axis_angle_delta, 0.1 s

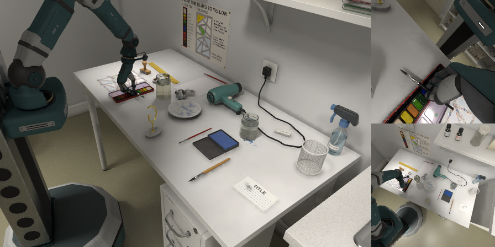R 441 216 24, 32 8 -94, -86 -39 -33, 3, tips 15 36 124, 24 53 125, 7 54 125. Base. Camera 255 -1044 717, 28 76 -58, 94 -34 1

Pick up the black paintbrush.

position: 0.0 0.0 1.4; rotation: 1.00 0.07 -0.03 0.1; gripper: 0.0; thumb: 0.2 1.3 -0.4; index: -0.1 -0.7 -0.3; middle: -0.1 -0.5 -0.3
base: 0.0 0.0 0.0
